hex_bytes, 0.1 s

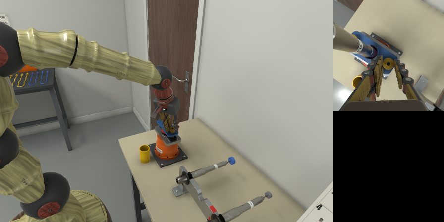R 32 491 687, 18 94 29, 88 -2 -48, 26. Camera 1506, 1 51 86, 100 -2 0

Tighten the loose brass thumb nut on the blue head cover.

8017F080175E7F49BBE0B
